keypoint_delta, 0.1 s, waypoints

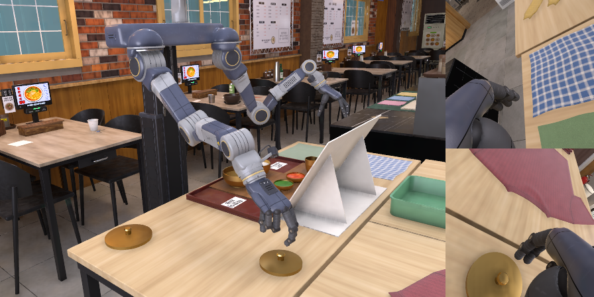R 114 467 838, 0 100 0, 66 0 -75, 67, tips 16 4 126, 23 85 125, 6 88 125, -10 40 66, -22 39 60. L 482 364 1711, 0 100 0, -94 0 35, 96, tips 15 12 123, 21 -106 124, 4 -106 125, -13 -107 122, -28 -104 102. Base. Camera 547, -1 28 96, 100 4 0

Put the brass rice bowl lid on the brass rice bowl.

R510510495506500493494500507t499505499i500495500m500492500r500500501l500500500 L500500500 B501500500
